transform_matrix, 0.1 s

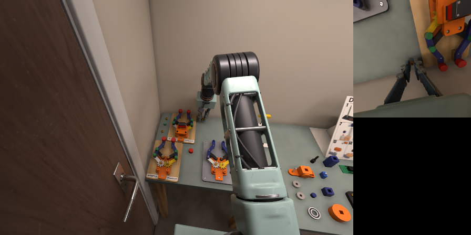R 677 93 834, 16 0 -99, 0 100 0, 13. Base. Camera 0 146 1536, 68 10 -73, 14 -99 0
matrix: -0.988 0.002 0.156 0.677 0.002 1.000 0.001 0.093 -0.156 0.001 -0.988 0.834; gripper: 0.013
base: 0.000 0.000 0.000

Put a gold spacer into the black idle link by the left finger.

matrix: -0.988 -0.007 0.156 0.671 -0.006 1.000 0.002 0.093 -0.156 0.001 -0.988 0.863; gripper: 0.008
